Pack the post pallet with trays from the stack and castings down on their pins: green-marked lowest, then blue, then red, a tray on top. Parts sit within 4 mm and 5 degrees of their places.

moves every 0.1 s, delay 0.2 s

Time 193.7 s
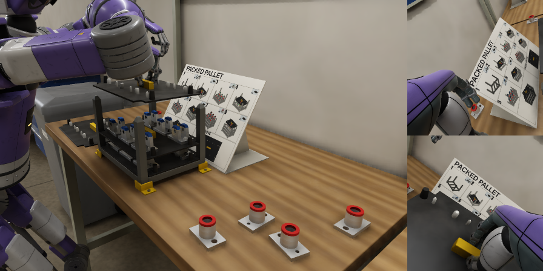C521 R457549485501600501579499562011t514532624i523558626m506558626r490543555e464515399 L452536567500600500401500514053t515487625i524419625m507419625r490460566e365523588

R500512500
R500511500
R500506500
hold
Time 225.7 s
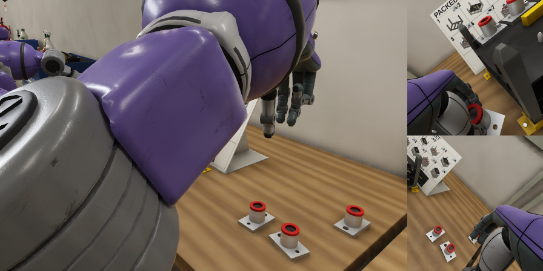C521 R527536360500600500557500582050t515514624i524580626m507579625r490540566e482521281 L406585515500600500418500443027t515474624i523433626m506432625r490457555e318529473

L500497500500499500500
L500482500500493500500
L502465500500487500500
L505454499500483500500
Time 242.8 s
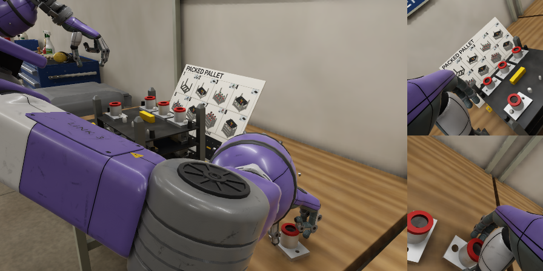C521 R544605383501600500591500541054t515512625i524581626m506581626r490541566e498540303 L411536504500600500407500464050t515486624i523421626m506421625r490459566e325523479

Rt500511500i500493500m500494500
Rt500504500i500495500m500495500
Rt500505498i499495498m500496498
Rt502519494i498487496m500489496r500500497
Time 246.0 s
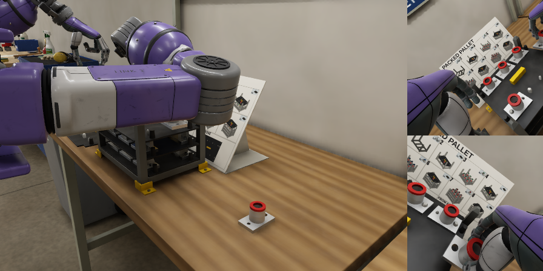C521 R477561453501600500581499559028t515524624i524567626m506566625r490543556e501528376 L412536504500600500407500464050t515486624i523421626m506421625r490459566e325523479

R465503509e483478521
R479505505e489492513
R491503502t501514497e495499506
Rt501515497i499491498e499500501
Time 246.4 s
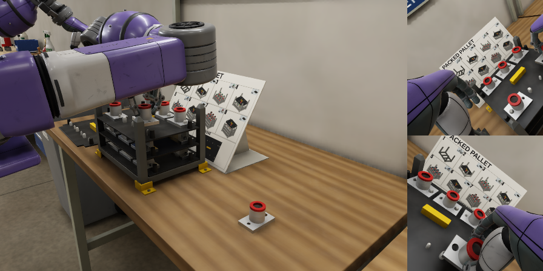C521 R459562457500600500578500562028t516524624i524567626m506566625r490543556e494516387 L411536504500600500407500464050t515486624i523421626m506421625r490459566e325523479

hold
hold
R500504500500495500500t501513497
R500509500501492500500t500512498i499492498m501495499
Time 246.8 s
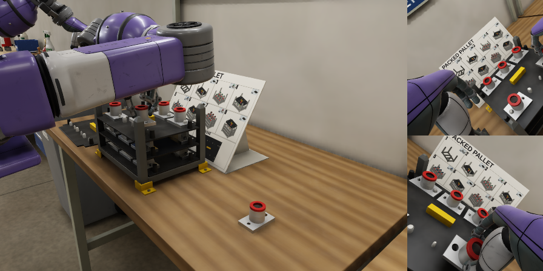C521 R458562457500600500578500562027t516524624i524567626m506566625r490543556e492516388 L412536504500600500407500464050t515486624i523421626m506421625r490459566e325523479

R501512499501493500500t500510498i499493498m501496499
R501512499
R500512500t500508498i499494499m500497499
R499511500t500507499i499495499m500498499r500500501
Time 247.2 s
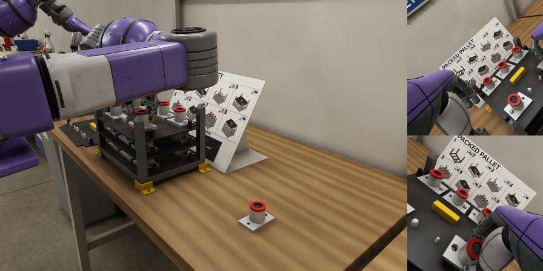C521 R458566457500600501573499568028t515524625i524567626m506566626r490543556e494518386 L412536504500600500407500464050t515486624i523421626m506421625r490459566e325523479

Rt500506499
R500502500r500500502
Rr500499502
Rt501507498
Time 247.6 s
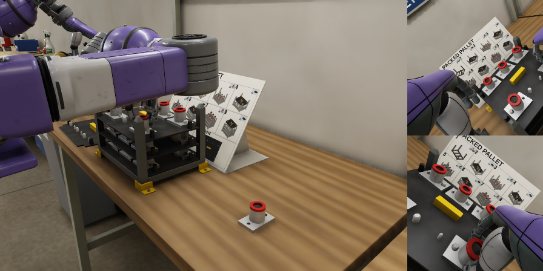C521 R458569458500600501573499568028t515523625i524567626m506566625r490543556e494520386 L412536504500600500407500464050t515486624i523421626m506421625r490459566e325523479

Rt500506499i499496499
Rt500502500i500499500m500499500r500501499
R500499500t500499500i500501500m500501500
Rt500499500i500501500m500502500
R500497500t500498500i500502500m500502500
R500488500t500497500i500503500m500503500
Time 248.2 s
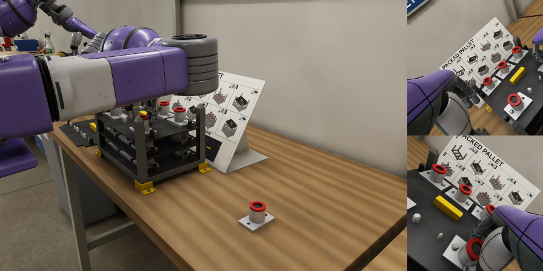C521 R458569458500600501573499568030t515523625i524568626m506567626r490543557e494520386 L411536504500600500407500464050t515486624i523421626m506421625r490459566e325523479

R501477499t500495500i500507500m500507500r500499501
R505463496500501499500t500490500i500511500m500511500r500498504
R511456492t500492500i500510499m500511500r500498506e504475489
R524464482500501500500t500495500r500498506e512480476
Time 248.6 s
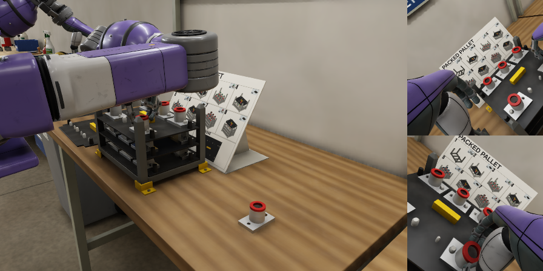C521 R459564457500600501573499568037t515519625i524572626m506571626r490543557e494518386 L411536504500600500407500464050t515486624i523421626m506421625r490459566e325523479

R535483474r500499505e520492463
R542501469499501500500
R542514468499501500500
R541524469499501500500r500500501
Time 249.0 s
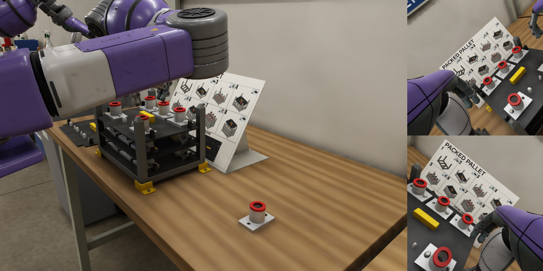C521 R467551451501600502574499567055t515512625i524581625m506581626r490540564e499511377 L411536504501600500407501464050t515486624i523421626m506421625r490459566e325523479

R540526471500501500500
R540527470500502500500e512517452
R540528470e508515453
R539528470e504515454
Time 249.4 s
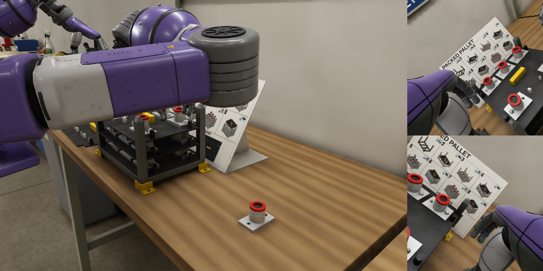C521 R485559438501600501575499566055t515512625i524581625m506582626r490540566e507518358 L411536504500600500407500464050t515486624i523421626m506421625r490459566e325523479

R538528471499501500500e501515456
R539527471e498513458
R540529470500502500500e496513458
R539529471
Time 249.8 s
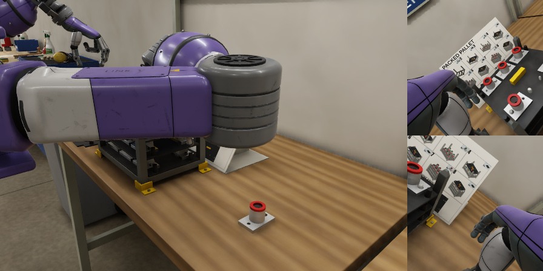C521 R501570426500600501576499565055t515512625i524581625m506582626r490540566e510524338 L412536504501600500407501464050t515486624i523421626m506421625r490459566e325523479

R539528471500501500500
R538527471
R536525473500501500500
R528520479500501499500
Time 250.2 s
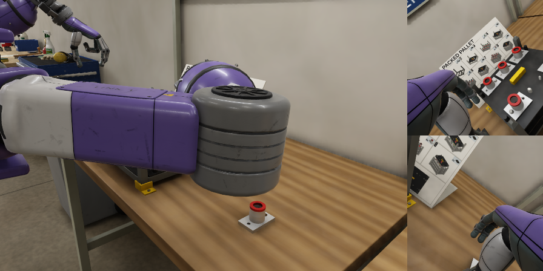C521 R517582414500600500577500564055t515512625i524581625m506582626r490540566e507529322 L411536504500600500407500464050t515486624i523421626m506421625r490459566e325523479

R522516484
R511508492
hold
hold
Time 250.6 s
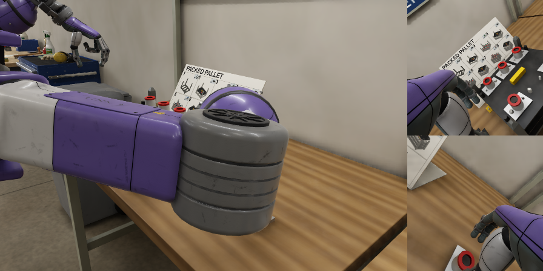C521 R530591404501600500578500563055t515512625i524581625m506582626r490540566e505532314 L412536504500600500407500464050t515486624i523421626m506421625r490459566e325523479

R500500500
R500502500
R501511500500501501500e501500502
R501521501
R501526501
